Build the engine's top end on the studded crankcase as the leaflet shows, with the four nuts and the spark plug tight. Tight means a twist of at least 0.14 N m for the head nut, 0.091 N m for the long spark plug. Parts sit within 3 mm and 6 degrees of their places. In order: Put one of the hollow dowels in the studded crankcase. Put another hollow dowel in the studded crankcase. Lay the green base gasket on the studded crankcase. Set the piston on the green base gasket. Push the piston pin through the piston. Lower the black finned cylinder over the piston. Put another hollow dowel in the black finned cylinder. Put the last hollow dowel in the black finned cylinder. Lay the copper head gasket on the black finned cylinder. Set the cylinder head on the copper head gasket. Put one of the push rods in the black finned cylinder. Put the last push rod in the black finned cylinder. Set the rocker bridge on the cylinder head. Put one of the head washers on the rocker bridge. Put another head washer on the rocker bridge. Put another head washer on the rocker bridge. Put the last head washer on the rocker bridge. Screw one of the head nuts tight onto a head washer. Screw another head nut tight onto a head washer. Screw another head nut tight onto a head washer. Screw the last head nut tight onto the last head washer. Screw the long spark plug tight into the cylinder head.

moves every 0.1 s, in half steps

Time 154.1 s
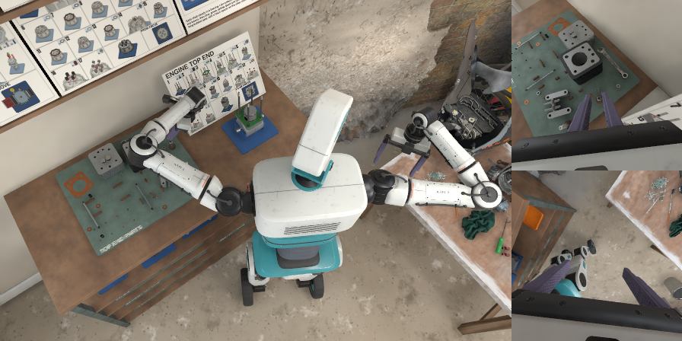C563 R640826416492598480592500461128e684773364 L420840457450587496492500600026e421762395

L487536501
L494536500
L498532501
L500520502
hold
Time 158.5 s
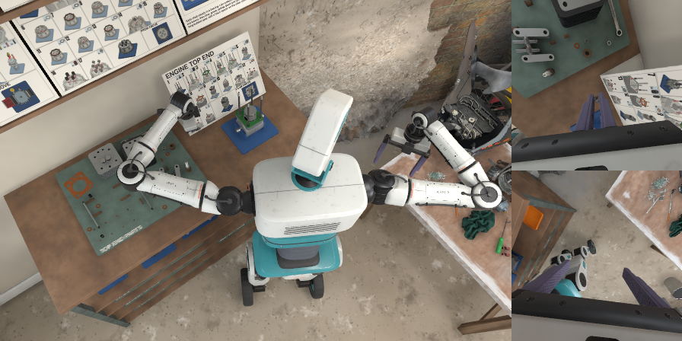C563 R640826416492598480592500461128e684773364 L448834463504596527468475592012e413772378

L551496509513492466500
L551494509513492466500
L551494509515494467500
L551494511515494465500
L551494511511494464500
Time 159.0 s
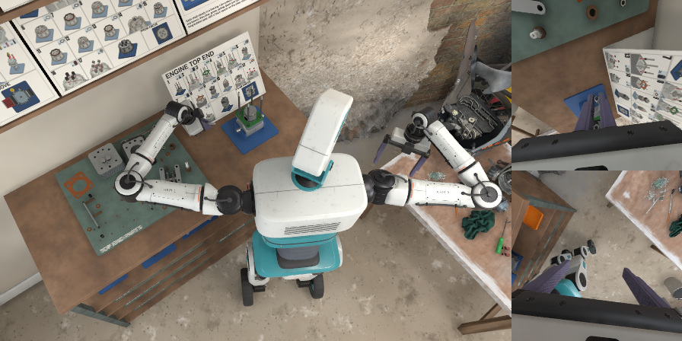C563 R640826416492598480592500461128e685773364 L462833466531586540454477586012e411777370

L551494509509496465500
L551494509507496465500
L552494507507496463500
L552492507507496463500
L548492508507496465500
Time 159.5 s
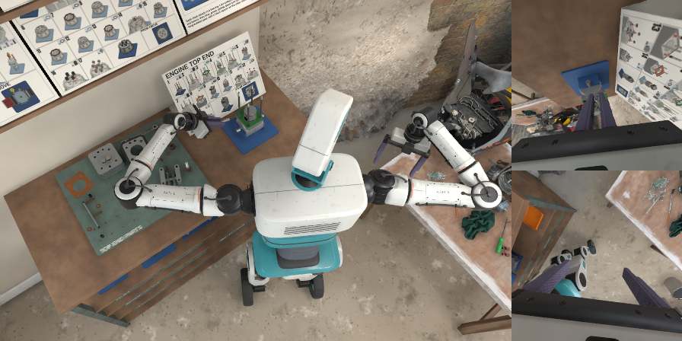C563 R640826416492598480592500461128e685773364 L477831468556568547445489582012e411780367

L542492506506498467500
L534496504505498470500
L525500506503498478500
L521506507503498486500
L521514507502498492500
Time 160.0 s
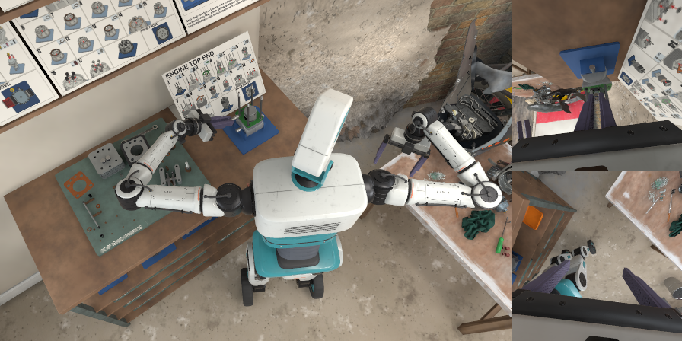C563 R640826416492598480592500461128e684773364 L485830470569551551441499581012e411781367

L518522509
L516530510
L514530510e500498525
L509518506e500498515
L501504502e499498506
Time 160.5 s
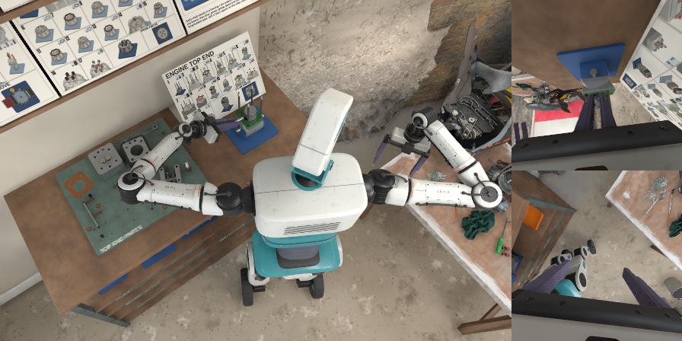C563 R640826416492598480592500461128e684772364 L489837472570550551441499581012e411782372

Le500500500
hold
hold
L506500501
L509498504
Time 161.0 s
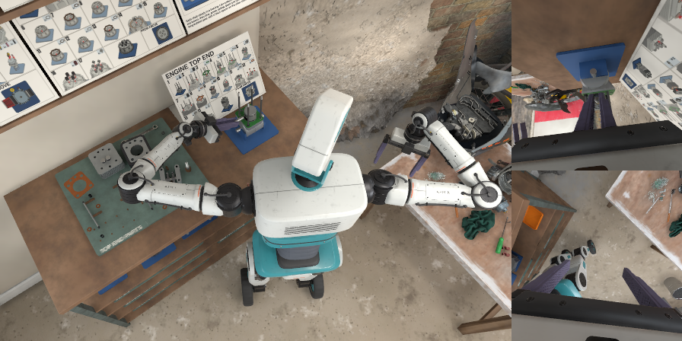C563 R640826416492598480592500461128e684773364 L490837473569550552441499581012e411782373

L509498504
L507498504
L509500504
L509500506
L509498506
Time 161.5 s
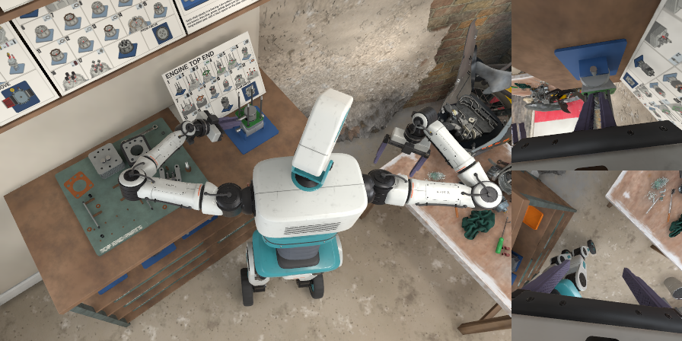C563 R640826416492598480592500461128e684773364 L492836474569550551441499581012e412781375

L509498506
L509498506
L509500506
L509500506
L507500506
